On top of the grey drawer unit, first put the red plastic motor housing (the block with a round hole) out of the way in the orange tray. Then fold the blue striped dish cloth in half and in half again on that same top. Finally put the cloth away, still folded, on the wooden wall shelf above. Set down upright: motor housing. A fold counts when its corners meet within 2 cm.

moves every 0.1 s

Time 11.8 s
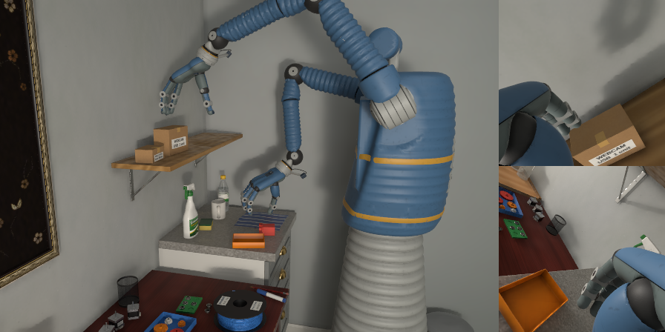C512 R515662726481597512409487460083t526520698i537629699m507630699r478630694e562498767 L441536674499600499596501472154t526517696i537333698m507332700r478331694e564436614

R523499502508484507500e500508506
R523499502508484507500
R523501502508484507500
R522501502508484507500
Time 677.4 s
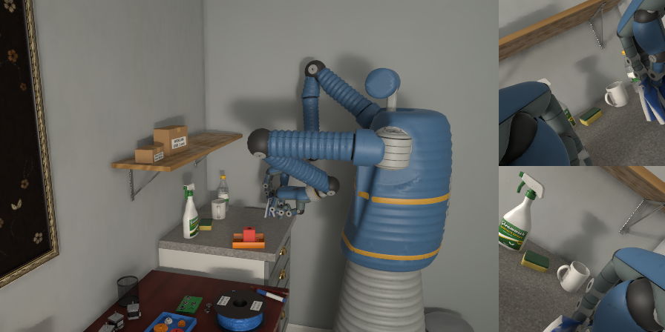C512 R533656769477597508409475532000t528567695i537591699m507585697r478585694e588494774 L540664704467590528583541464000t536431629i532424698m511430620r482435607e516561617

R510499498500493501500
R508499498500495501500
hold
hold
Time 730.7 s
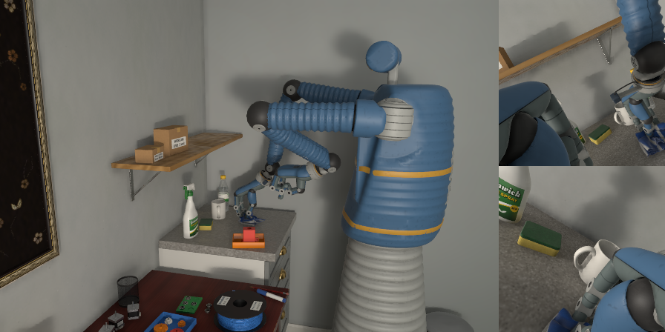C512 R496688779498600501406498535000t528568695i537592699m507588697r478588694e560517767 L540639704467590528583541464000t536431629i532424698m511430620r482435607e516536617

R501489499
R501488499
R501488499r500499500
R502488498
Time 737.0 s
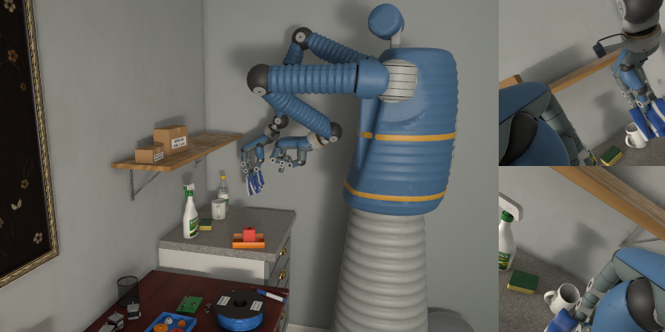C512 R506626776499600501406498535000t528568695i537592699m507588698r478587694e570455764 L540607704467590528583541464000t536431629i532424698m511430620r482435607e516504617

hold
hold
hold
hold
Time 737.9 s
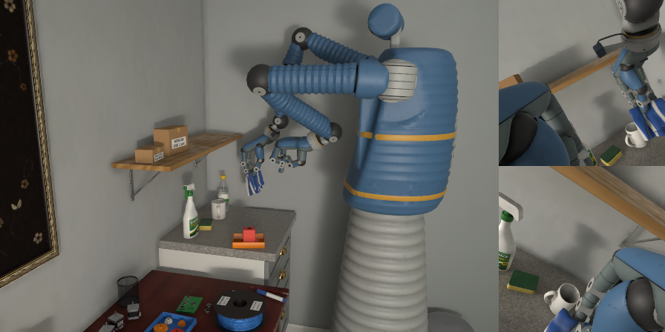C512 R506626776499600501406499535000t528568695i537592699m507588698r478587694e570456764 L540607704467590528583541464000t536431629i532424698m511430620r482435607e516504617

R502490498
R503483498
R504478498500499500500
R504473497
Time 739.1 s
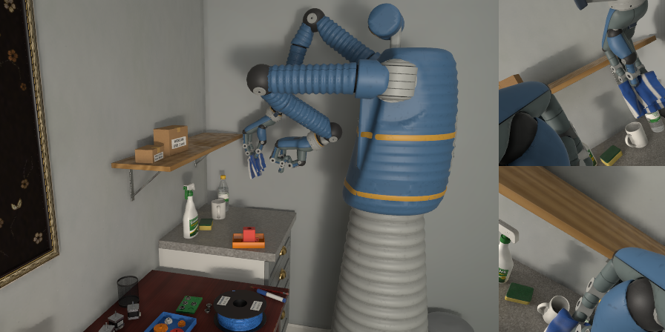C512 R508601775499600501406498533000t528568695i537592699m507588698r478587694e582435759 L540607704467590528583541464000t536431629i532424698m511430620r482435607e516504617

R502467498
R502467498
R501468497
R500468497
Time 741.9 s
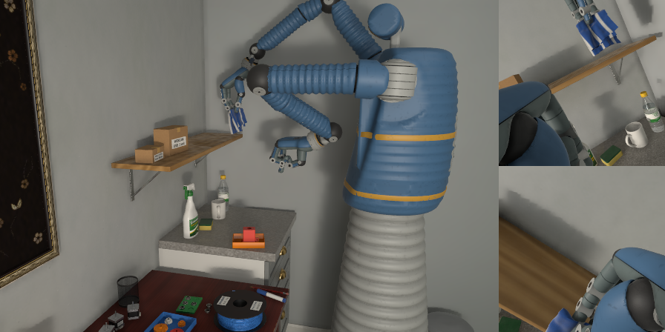C512 R481543780509600497404509528000t527568695i537592700m507587698r478586694e598416745 L540607704467590528583541464000t536431629i532424698m511430620r482435607e516504617

R472498507500500499500
R472500507500500499500
R472502506
R474502505500500500500
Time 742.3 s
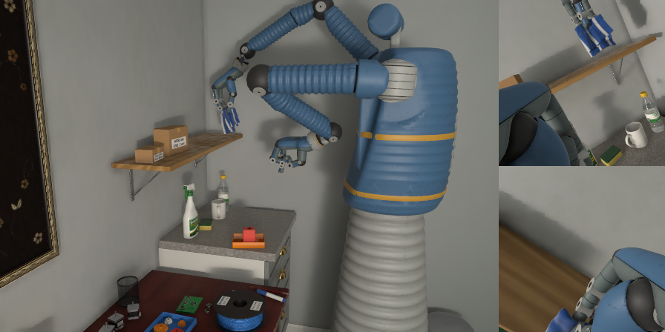C512 R471544783512599496405512528000t527568695i537592700m507587698r478586694e590423747 L540607704467590528583541464000t536431629i532424698m511430620r482435607e516504617

R477503504500500500500
R482502503
R488501502
R494500500500500501500
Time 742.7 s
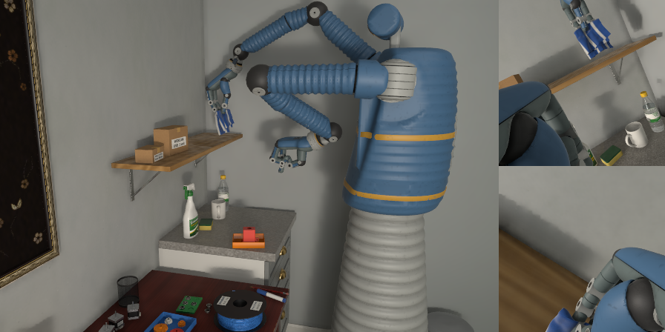C512 R465545784513599496405514528000t527568695i537592700m507587698r478586694e584429748 L540607704467590528584541464000t536431629i532424698m511430620r482435607e516504617

hold
hold
R502498498
hold
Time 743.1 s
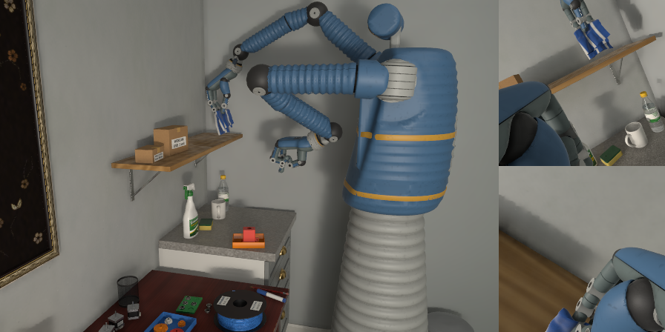C512 R464545784512599495405513528000t527568695i537592700m507587698r478586694e584429749 L540607704467590528583541464000t536431629i532424698m511430620r482435607e516504617

hold
hold
hold
hold
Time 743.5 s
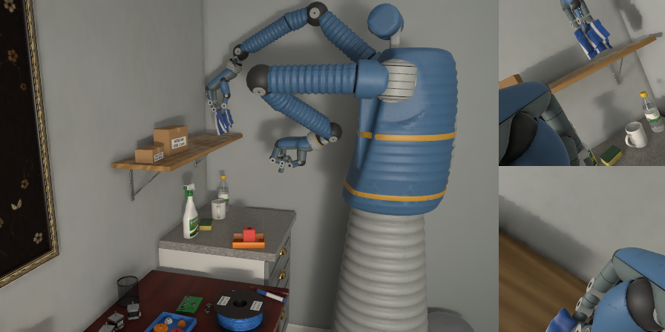C512 R464545784512599495405513528000t527568695i537592700m507587698r478586694e584429749 L540607704467590528583541464000t536431629i532424698m511430620r482435607e516504617

hold
hold
hold
R501498498500500499500
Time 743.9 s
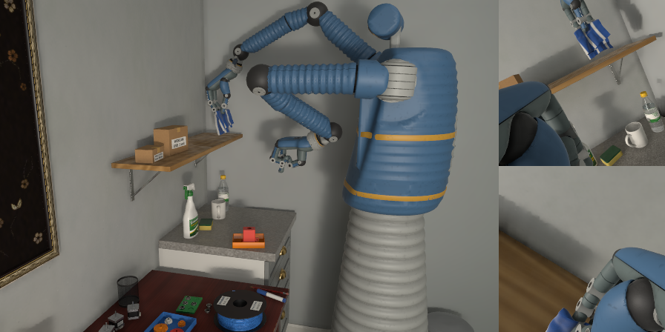C512 R464545784512599495405513528000t527568695i537592700m507587698r478586694e584429749 L540607704467590528583541464000t536431629i532424698m511430620r482435607e516504617

hold
hold
hold
hold
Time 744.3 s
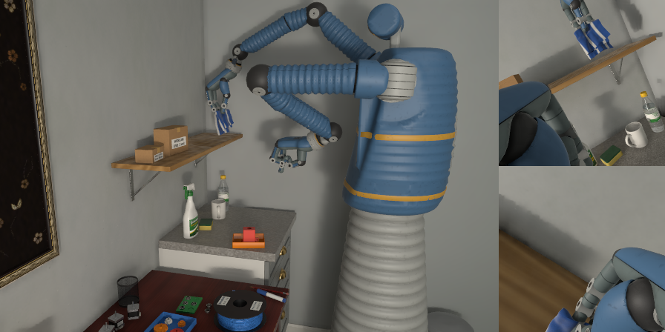C512 R464545784513599495405514528000t527568695i537592700m507587698r478586694e583430749 L540607704467590528583541464000t536431629i532424698m511430620r482435607e516504617

hold
hold
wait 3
L495495499
R501499498 L489490501
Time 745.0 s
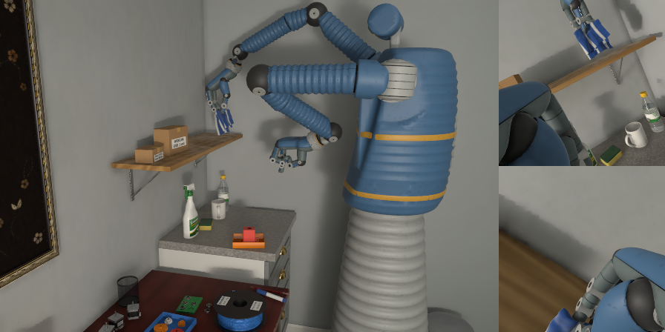C512 R464545784513599495405514528000t527568695i537592700m507587698r478586694e583430749 L540607704467590528583541463000t536431629i532424698m511430620r482435607e516504617

R500500498 L480483504
L474478506
R499501498 L467471509
R499501499 L462467511e497466470
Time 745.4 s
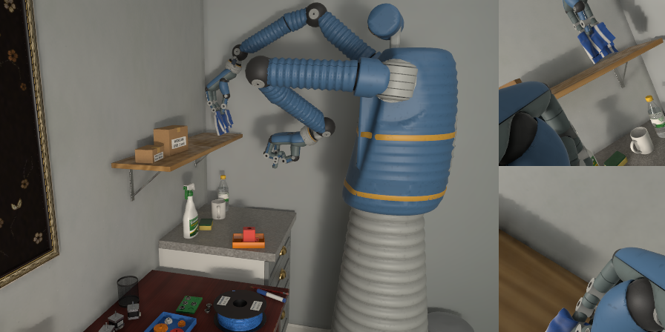C512 R464546784513599495405514528000t527568695i537592700m507587698r478586694e583430749 L531601706467591527584541463000t536431629i532424698m511430620r482435607e515496612

R499501499 L460464513e498467470
R499501499 L460463512e500469471
R499501499 L461462511e501469472
R499501499 L462461510501501501500e502471472
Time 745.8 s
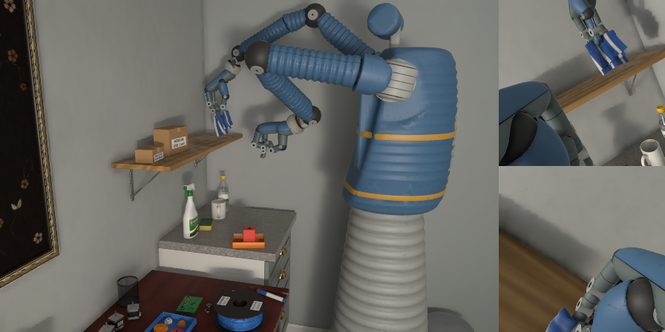C512 R463547785513599495405514527000t527568695i537592700m507587698r478586694e582431749 L517590711468591527584541463000t536431629i532424698m511430620r482435607e515484603

R499501499 L462460509
R498500499 L463459510501502501500
R498501499 L464458510502502501500
R498502499 L465457510e505478478
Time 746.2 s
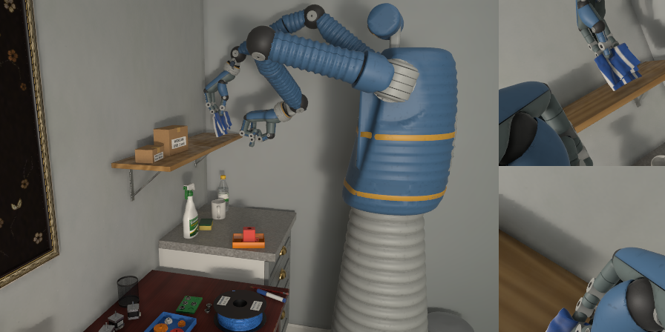C512 R462548785513599495405514527000t527568695i537592700m507587698r478586694e581432750 L504577715468591527583541462000t536431629i532424698m511430620r482435607e517473596

R498502499501500500500 L466455510502501501500e506480481
R499502498 L467455510501502501500e506481484
R499501498 L470457510e506482488
R499499498 L473462508
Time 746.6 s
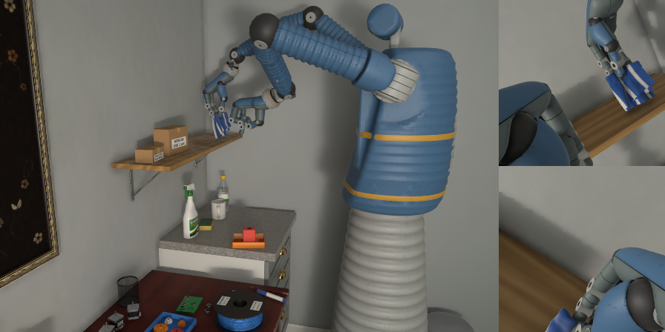C512 R461549785514599496405514528000t527568695i537592700m507587698r478586694e580434749 L494564719469591528582541460000t536431629i532424698m511430620r482435607e519465590

R499499499 L480470507
L486477504502500501500
L493487502
hold
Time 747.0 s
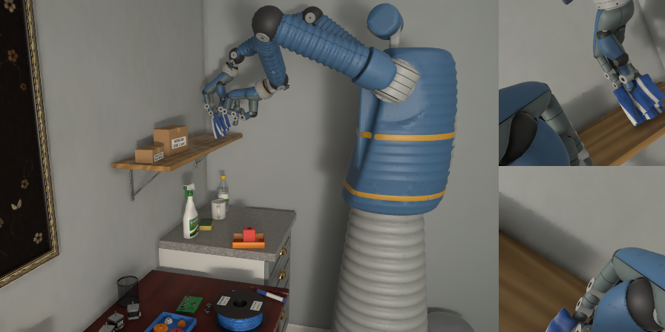C512 R460550785514599496405514528000t527568695i537592700m507587698r478586694e579434750 L486554722469590529582541460000t536431629i532424698m511430620r482435607e521460588

hold
hold
hold
hold
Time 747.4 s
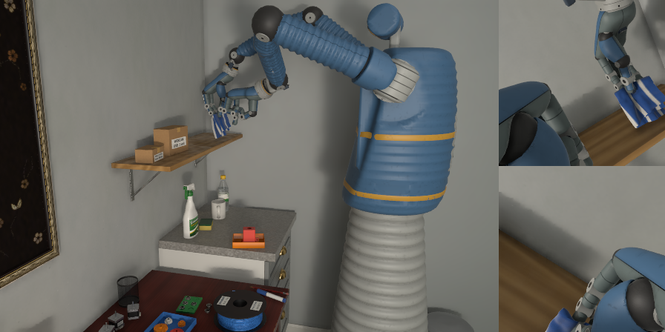C512 R460550785513599496405514528000t527568695i537592700m507587698r478586694e579434750 L486554722468590530582542460000t536431629i532424698m511430620r482435607e521461588

hold
R501499498
R501500498 L501498498
R500502499
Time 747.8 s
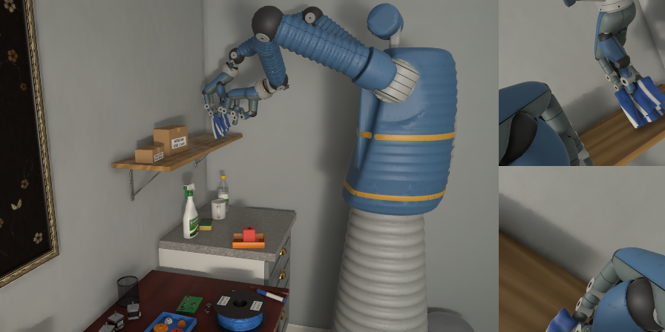C512 R460550785513599496405514528000t527568695i537592700m507587698r478586694e579434750 L486554722468590530582542460000t536431629i532424698m511430620r482435607e521461588

R499503499
R499504500
R499505499
R499506500500501501500
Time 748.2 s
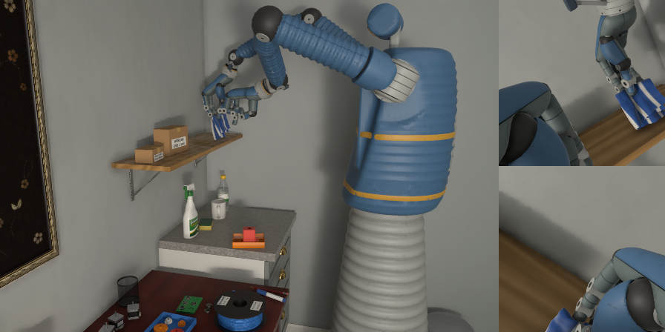C512 R459552786514599496405514528000t527568695i537592700m507587698r478586694e578436750 L486554722468590530582542460000t536431629i532424698m511430620r482435607e521461588

R498505500500502501500
R497504501
R497503501500503500500
R496503501
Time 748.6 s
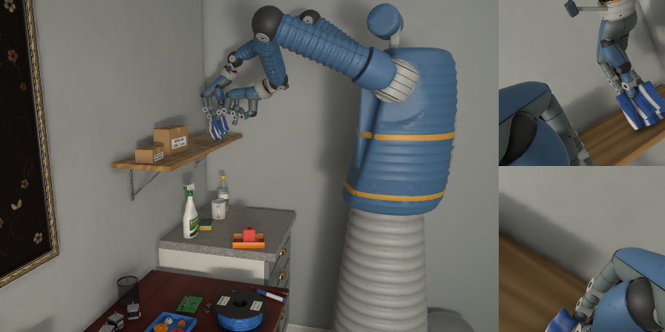C512 R458554787513599495406514530000t527568695i537592700m507587698r478586694e577438750 L486554722468590530582542460000t536431629i532424698m511430620r482435607e521461588

R496503501500503500500
R496503501
R497503502501503501500
R497503502501503501500
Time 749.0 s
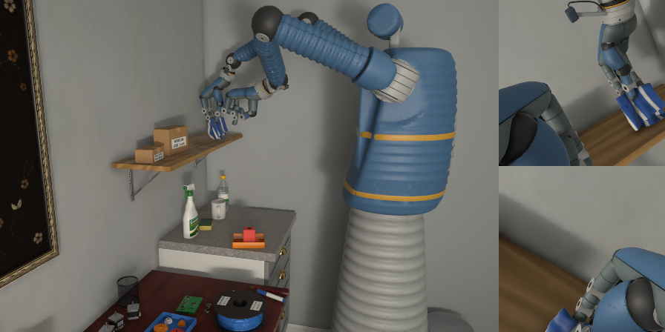C512 R456556788513599495407514533000t527568695i537592700m507587698r478586694e575440750 L486554722468590530582542460000t536431629i532424698m511430620r482435607e521461588

R496503502501503501500
R497503501500503500500
R497503501500503500500
R498503501500503500500
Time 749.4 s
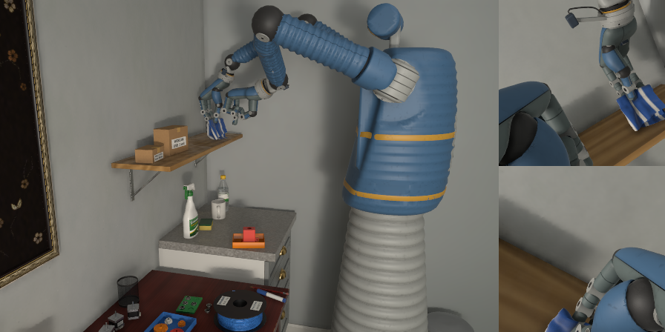C512 R454558789513599494408514536000t527568695i537592700m507587698r478586694e573442749 L486554722468590530582542460000t536431629i532424698m511430620r482435607e521461588

R498503501501503501500
R499501501
R499501500
R500499499500501500500
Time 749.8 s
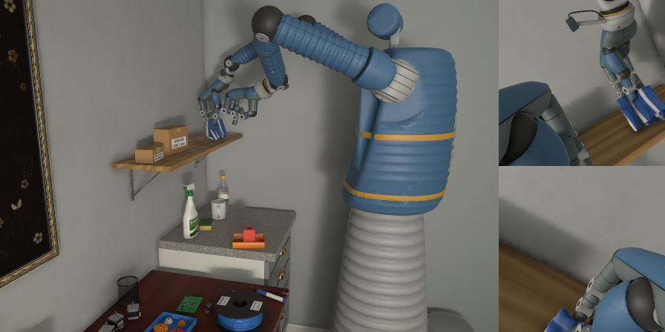C512 R453559790512599495409513538000t527568695i537592700m507587698r478586694e572444748 L486554722468590530582542460000t536431629i532424698m511430620r482435607e521461588

hold
hold
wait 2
R502496498
R502493497500499500500
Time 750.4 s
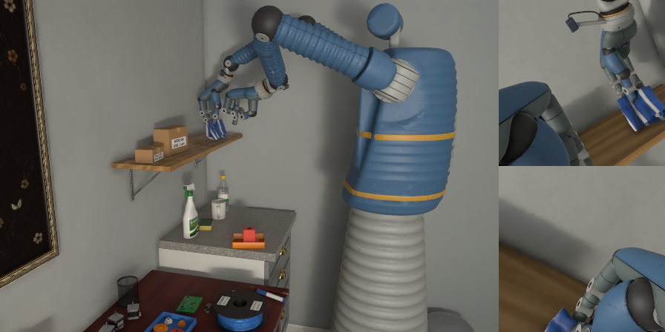C512 R453559790512599494409514539000t527568695i537592700m507587698r478586694e571444748 L486554722468590530582542460000t536431629i532424698m511430620r482435607e521461588

R502489496500498499500
R502486495500498498500
R501484494500498498500
R501484492499497498500
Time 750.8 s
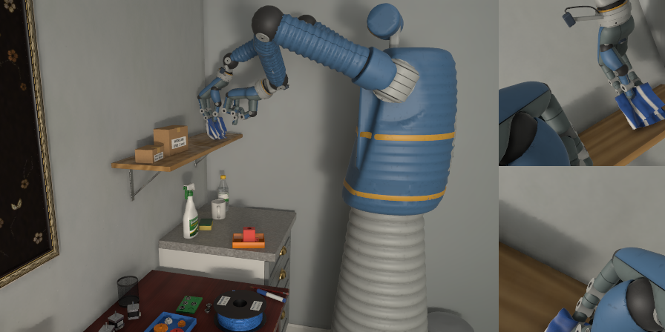C512 R453556789514599494408515537000t527568695i537592700m507587698r478586694e572443748 L486554722468590530582542460000t536431629i532424698m511430620r482435607e521461588

R502485491499496498500
R504487490499496498500
R506488488499496498500
R508488486499496498500
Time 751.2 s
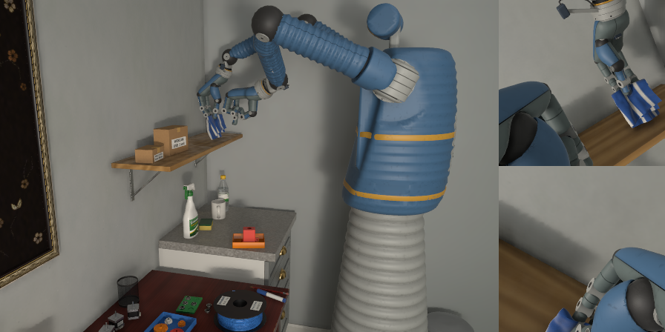C512 R454552786517598494407518533000t527568695i537592700m507587698r478586694e573442748 L486554722468590530582542460000t536431629i532424698m511430620r482435607e521461588

R510489484499496498500
R511491484499496498500
R511495484499497498500
R510498485499497498500
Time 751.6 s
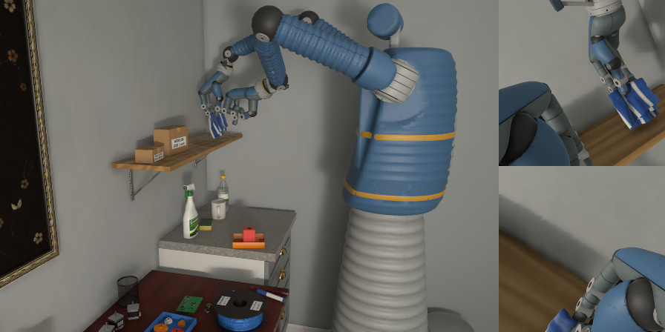C512 R457549782519598494406520528000t527568695i537592700m507587698r478586694e575439747 L486554722468590530582542460000t536431629i532424698m511430620r482435607e521461588

R509501486500497498500
R508503488
R507504490500498499500
R506502493
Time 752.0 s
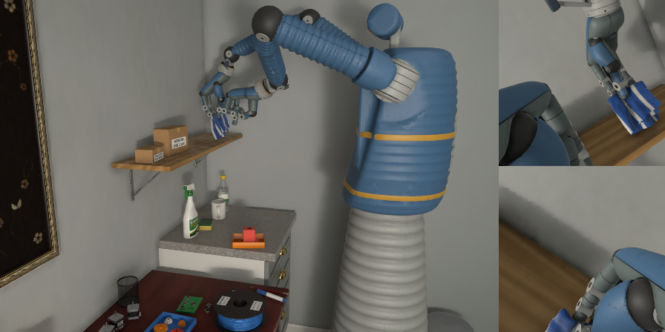C512 R459550778521598495406521526000t527568695i537592700m507587698r478586694e576437746 L486554722468590530582542460000t536431629i532424698m511430620r482435607e521461588

R504502495
R502501498 L502498499
R499502499
R497504500
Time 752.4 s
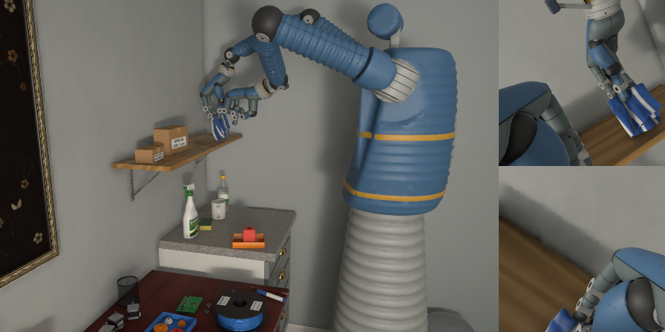C512 R460552777521598494406522525000t527568695i537592700m507587698r478586694e576437746 L486554722468590530582542460000t536431629i532424698m511430620r482435607e521461588

R496505500
R495506499
R494505499
R493503499
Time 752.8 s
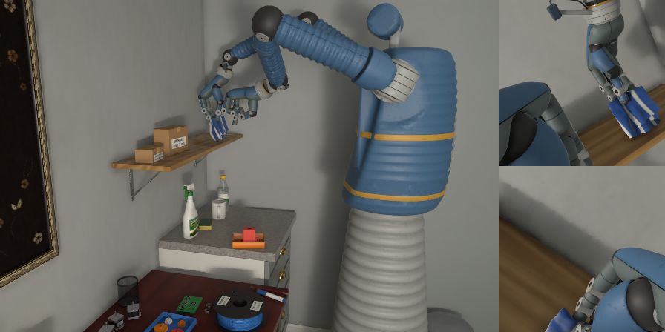C512 R458554777521598494406522525000t527568695i537592700m507587698r478586694e574441747 L486554722468590530582542460000t536431629i532424698m511430620r482435607e521461588

R492503499
R492503500
R491502501
R491502501
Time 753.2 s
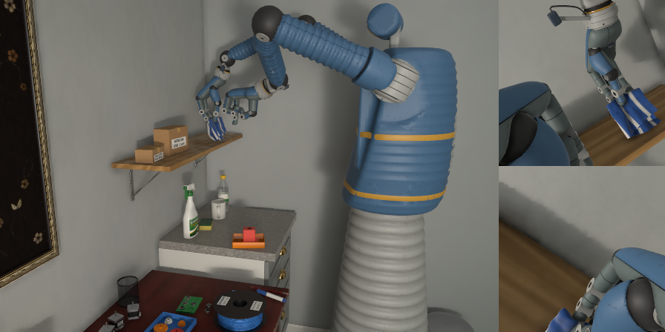C512 R454556778521598494406522525000t527568695i537592700m507587698r478586694e571444747 L486554722468590530582542460000t536431629i532424698m511430620r482435607e521460588

R491502501500500501500
R492502500
R492503500
R492504500
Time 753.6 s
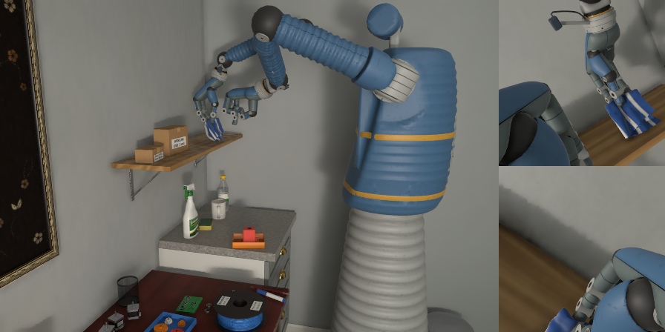C512 R451557779521598494406522525000t527568695i537592700m507587698r478586694e569448748 L486554722468590530582542460000t536431629i532424698m511430620r482435607e521460588

R492503501
R492503501
R493503501
R493502500
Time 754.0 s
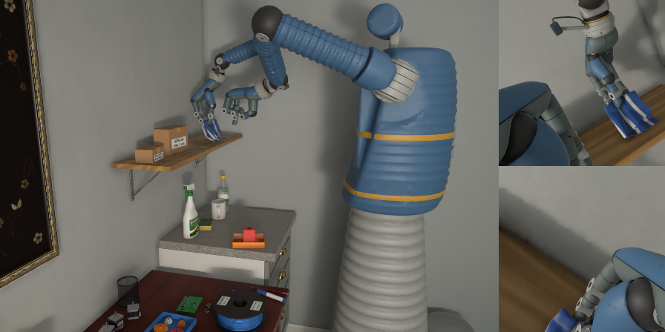C512 R447559780521598494406522525000t527568695i537592700m507587698r478586694e566453749 L486554722468590530582542460000t536431629i532424698m511430620r482435607e521460588

R495501499
R497500499
hold
hold
